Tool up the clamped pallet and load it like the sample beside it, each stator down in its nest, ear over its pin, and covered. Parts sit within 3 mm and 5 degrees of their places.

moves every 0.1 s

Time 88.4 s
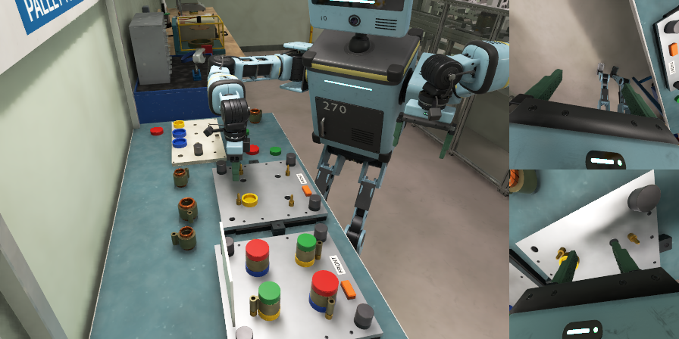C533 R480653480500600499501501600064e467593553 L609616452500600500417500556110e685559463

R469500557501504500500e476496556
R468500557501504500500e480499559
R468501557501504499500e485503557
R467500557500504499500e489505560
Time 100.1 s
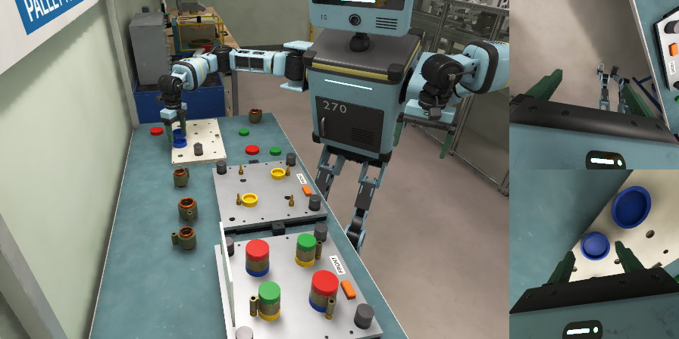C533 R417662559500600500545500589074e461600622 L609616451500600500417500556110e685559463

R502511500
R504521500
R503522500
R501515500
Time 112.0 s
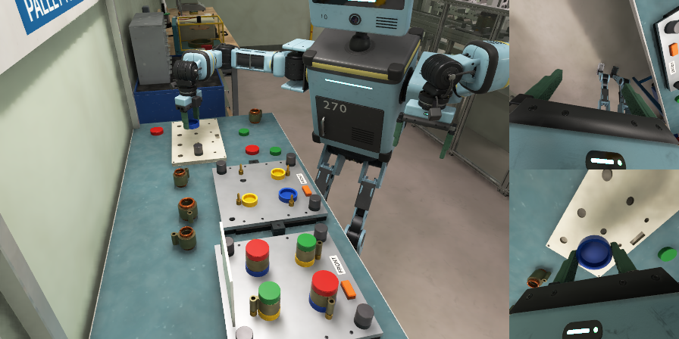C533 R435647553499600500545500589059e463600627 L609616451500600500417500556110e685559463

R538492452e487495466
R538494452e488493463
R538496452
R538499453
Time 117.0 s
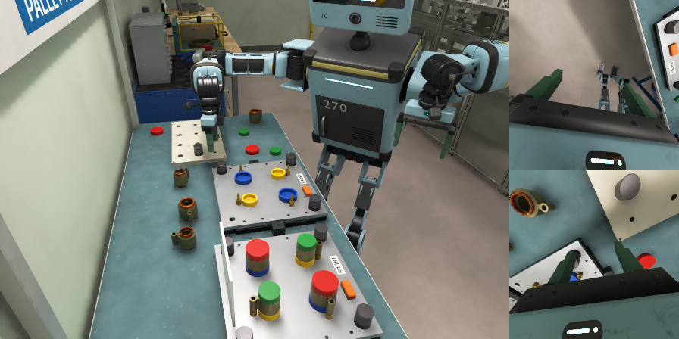C533 R456650521501600500506500600072e456599596 L609616451500600500417500556110e685558463

R462507541501483501500
R464509539501483500500
R470512532500483500500
R477514525500483500500
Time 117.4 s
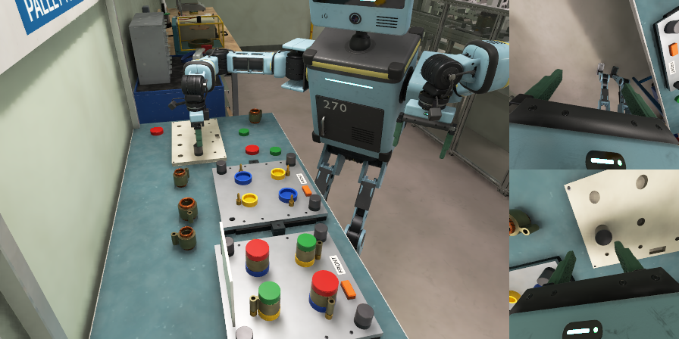C533 R443654535500600500484500599072e458601611 L609616451500600500417500556110e685558463

R485514516500486500500
R493512508500490500500
R498506502500495501500
R499502500
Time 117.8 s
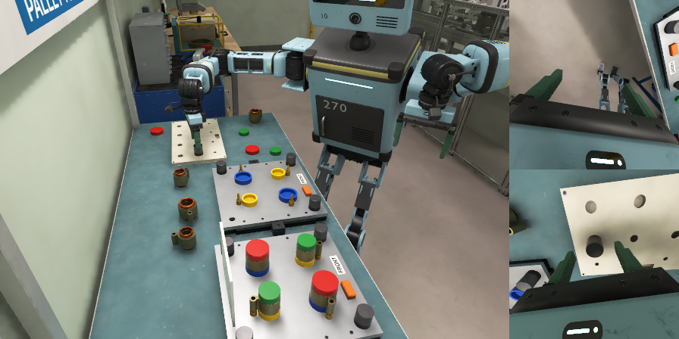C533 R439659540500600500468500595072e459602614 L609616451500600500417500556110e685558463

R500500500
hold
R501501500500500500477
R502504501
R503508502
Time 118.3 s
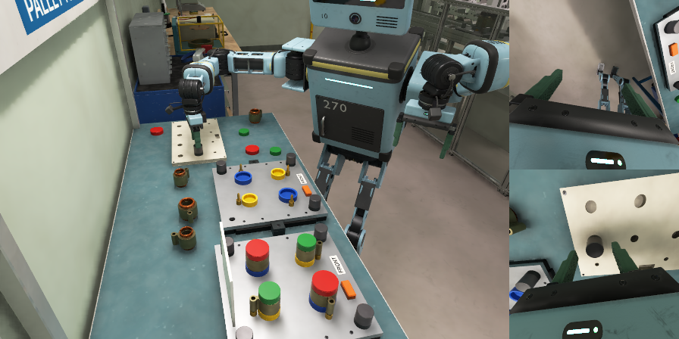C533 R439659540500600500469500595055e459602615 L609616451500600500417500556110e685558463

R502515501
R501521500
R500520500
R500514500
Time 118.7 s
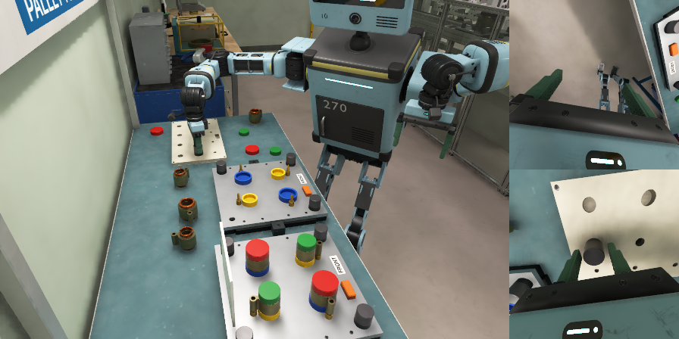C533 R440666540500600500469500595049e459604614 L609616451500600500417500556110e685558463

R501507500
hold
R500500500
hold
R500500500501500500460
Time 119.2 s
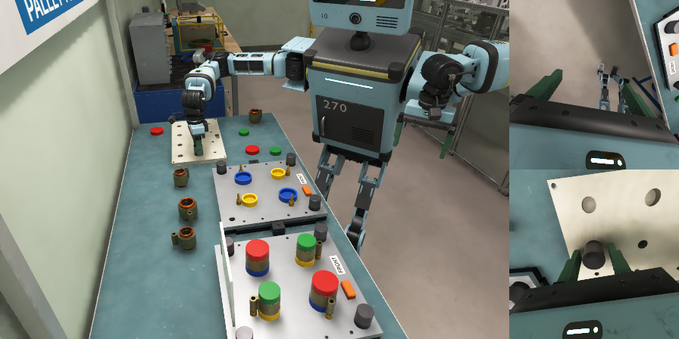C533 R440669540500600500469500595049e459604614 L609616451500600500417500556110e685558463

R500500500501500500460
R500500500500500500460
R500500500500500500466
R500499500
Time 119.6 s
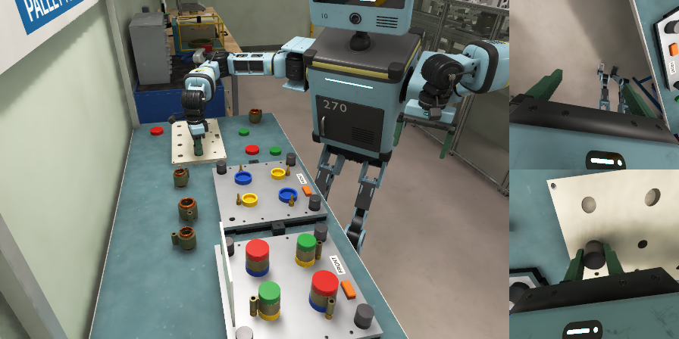C533 R440669540500600500469500595034e459604614 L609616451500600500417500556110e685558463

R500493500
R500484499
R501473493
R504466485e497490490
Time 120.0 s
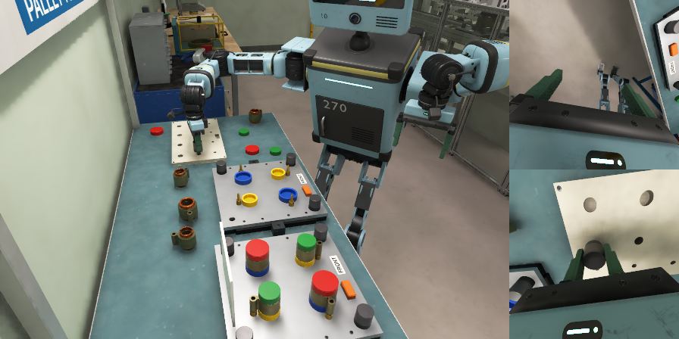C533 R440665540500600501469499595034e459603614 L609616451500600500417500556110e685558463

R509465469
R512469454
R515475445
R516482442
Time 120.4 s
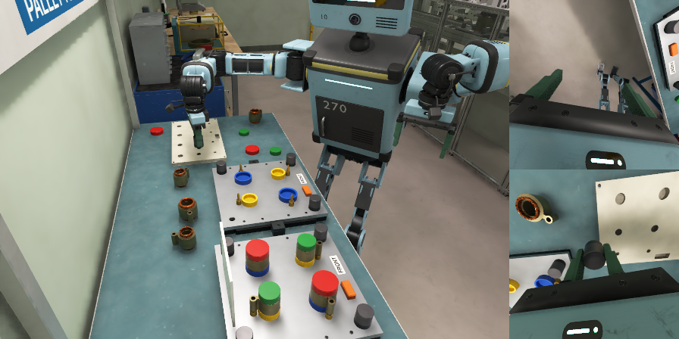C533 R444651524500600501469500595034e456599597 L609616451500600500417500556110e685559463

R517487441
R517491441
R516494441e512494444
R515498443e516494445
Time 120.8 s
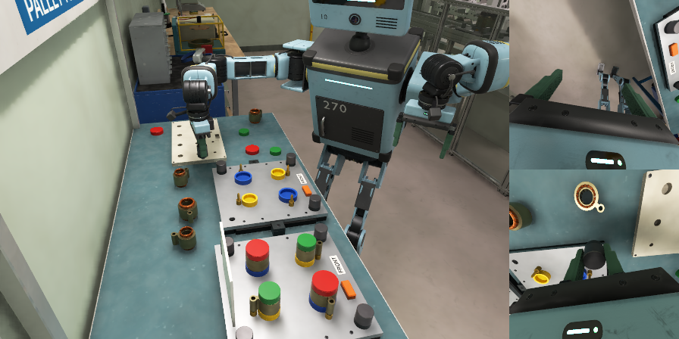C533 R452646495501600501469499595034e459597571 L609616451500600500417500556110e685559463

R514500450
R511503461
R507503474
R504504485
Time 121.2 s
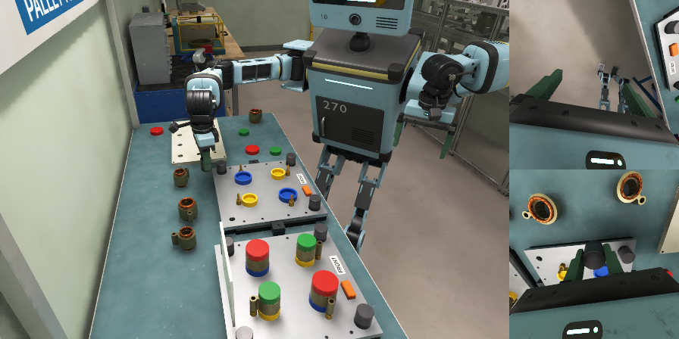C533 R458647478501600501469499595034e466597554 L609616451500600500417500556110e685559463

R501502493
R500500498
hold
hold
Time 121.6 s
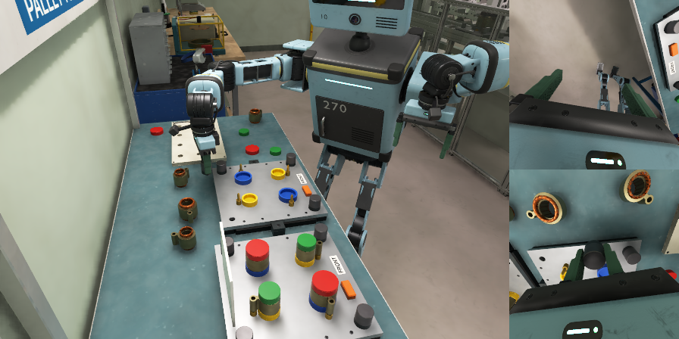C533 R458648476500600500469500595034e467597552 L609616451500600500417500556110e685559463

B502502504
B508509514
B516518526
B522524536
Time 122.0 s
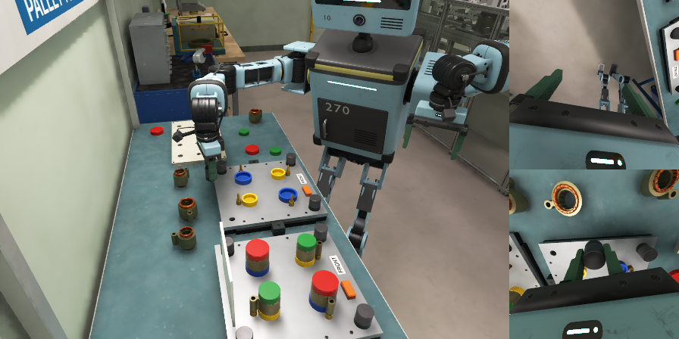C533 R462647466501600500465500594034e469597542 L614615448500600500415501553110e690559462

B524526539
B522524535
B515517525
R499498503499500500500 B507508512
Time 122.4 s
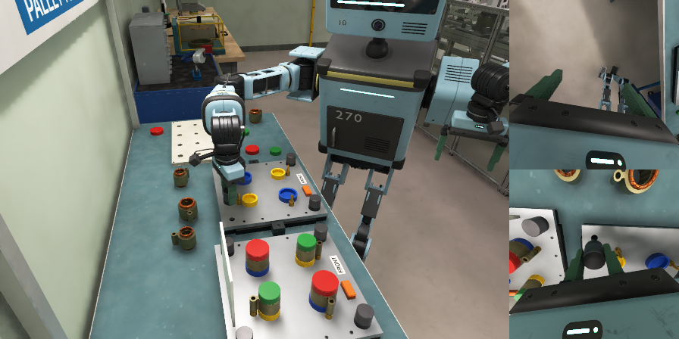C533 R479648437500600501455499589034e476597515 L632616435500600500410500543110e704559459

hold
hold
hold
hold
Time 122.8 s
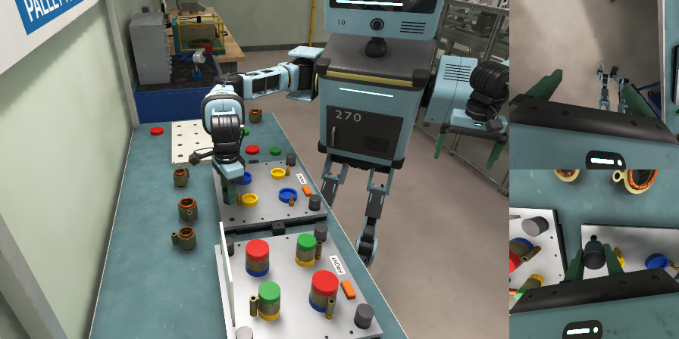C533 R478648438500600500455500589034e476597515 L631616436500600500410500543110e705559459

hold
hold
hold
R500504502
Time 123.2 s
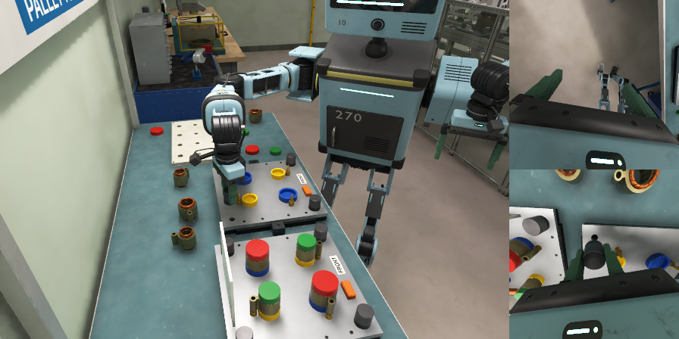C533 R479648438500600500455500589034e476597515 L631616436500600500410500543110e705559459

R500510503
R500518502
R500523501
R500520501
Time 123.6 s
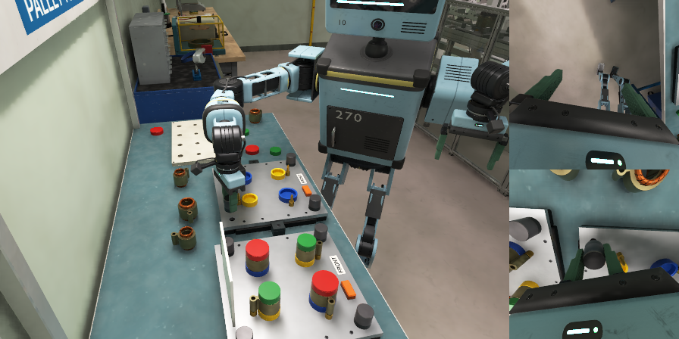C533 R478657439500600500455500589034e476601516 L631616436500600500410500543110e705559459

R500512501
R500505501
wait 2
R501499500
R502501499
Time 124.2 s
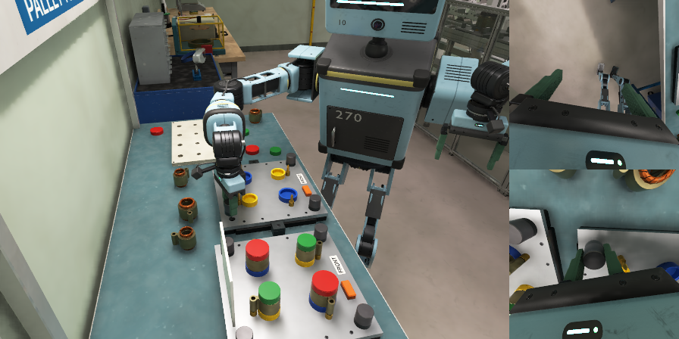C533 R479659439500600500455500589034e475603516 L631616436500600500410500543110e705559459

R503502499
R502503499
R501504500
R500504500
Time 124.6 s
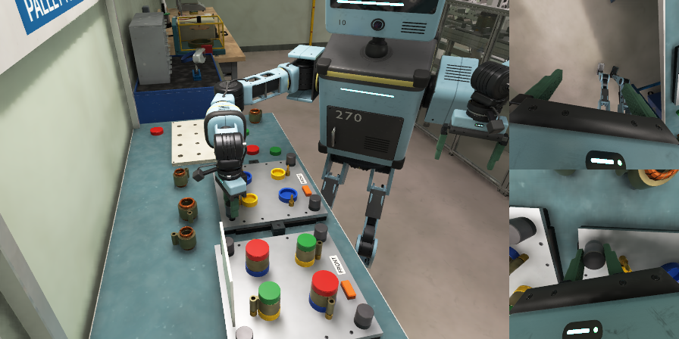C533 R479660439500600500455500589034e476603516 L631616436500600500410500543110e705559459

R500504500
R500503500
R500503500
R500503500
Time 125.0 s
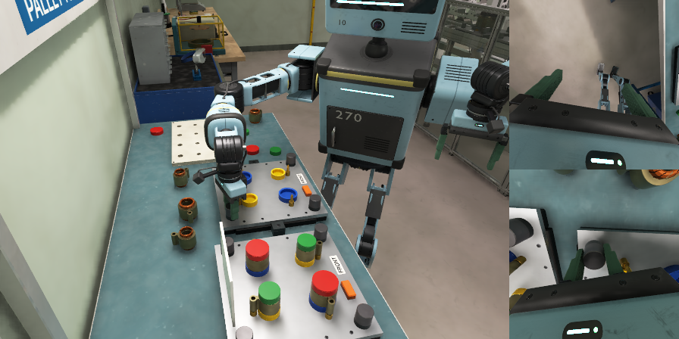C533 R479663439500600500455500589034e476604515 L631616436500600500410500543110e705559459

R501504501
R500504500
R500504500
hold
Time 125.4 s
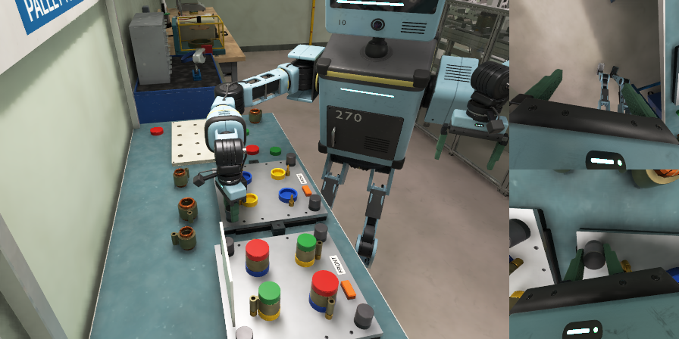C533 R479665439500600500455500589034e476605515 L631616436500600500410500543110e705559459

hold
hold
R500500500500500500514
R500500500500500500513
hold
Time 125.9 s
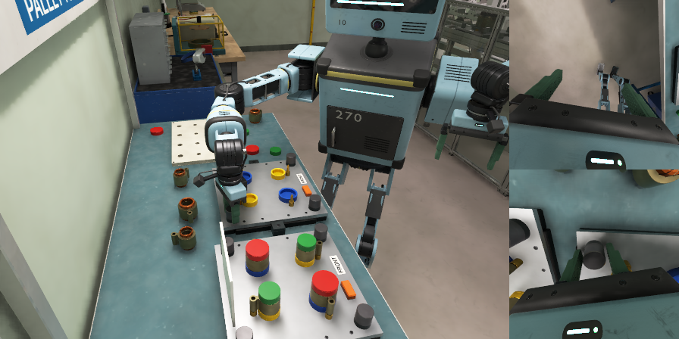C533 R479665439500600500455500589047e476606515 L631616436500600500410500543110e705559459

hold
R500497500
R500490500
R500480500
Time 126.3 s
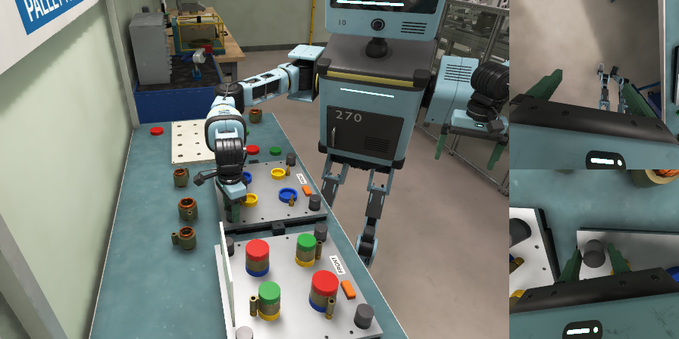C533 R479663439500600500455500589047e476605515 L631616436500600500410500543110e705559459

R500471501
R494467508500504500500
R483469522500511500500
R473476535500520500500
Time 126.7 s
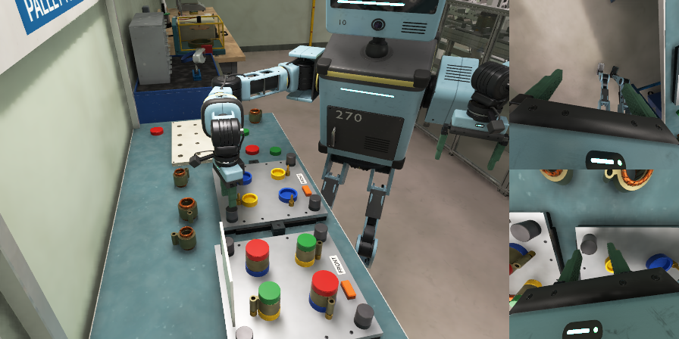C533 R476650443500600500462500592047e472599520 L632616436500600500410500543110e705559459

R468486542500528500500
R466493545500532500500
R466497545500533500500
R466499545500533500500
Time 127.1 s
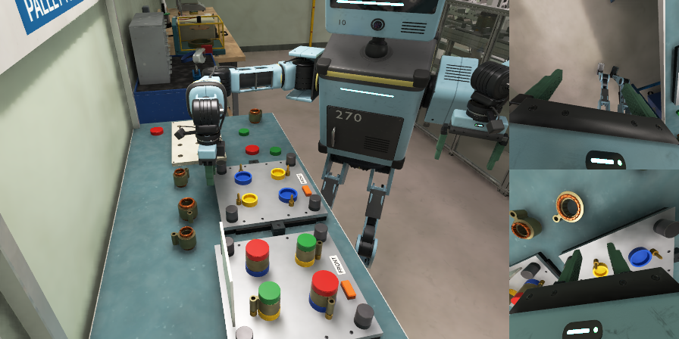C533 R461646462500600500507501600047e463598539 L631616436500600500410500543110e705559459

R467500545500532499500e488498543
R466500545500533499500
R466501544500533500500
R469501540500533500500
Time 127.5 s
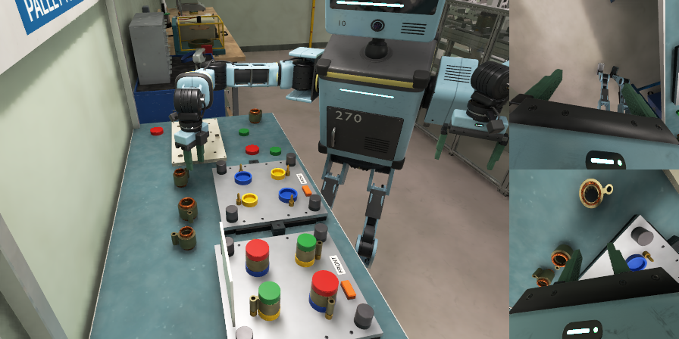C533 R447646482500600499554501584047e459598558 L631616436500600500410500543110e705559459

R475503533501533500500
R482504525501530500500
R488505516500523500500
R493503509500515500500
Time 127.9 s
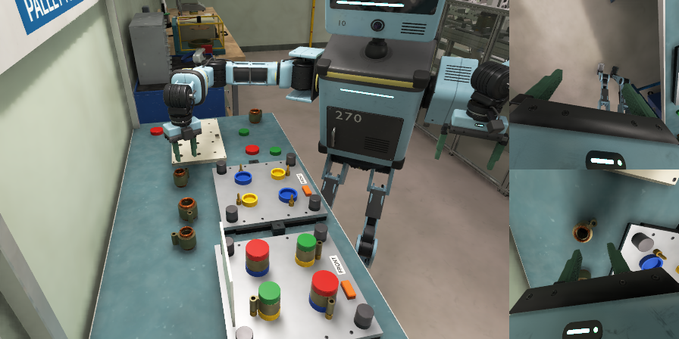C533 R438648493500600500585500553047e459599568 L631616436500600500410500543110e705559459

R497501503
hold
hold
B501500501
